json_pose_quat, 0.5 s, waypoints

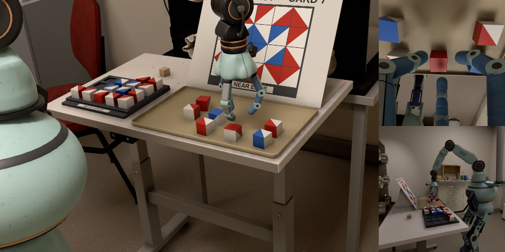R 409 -238 794, 1 1 -100, -47 -88 -1, 44, tips 0 -31 147, 26 15 146, -26 15 147. Base. Camera -538 -780 1312, 72 52 -45, 55 -83 -9
{"arm": {"position": [0.409, -0.238, 0.794], "rotation": [0.004, -0.970, 0.245, -0.004], "gripper": 0.044, "thumb": [0.000, -0.031, 0.147], "index": [0.026, 0.015, 0.146], "middle": [-0.026, 0.015, 0.147]}, "base": [0.000, 0.000, 0.000]}

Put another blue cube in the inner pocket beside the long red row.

{"arm": {"position": [0.393, -0.309, 0.780], "rotation": [0.001, -0.893, 0.450, -0.003], "gripper": 0.045, "thumb": [0.000, -0.030, 0.147], "middle": [-0.025, 0.015, 0.146]}}
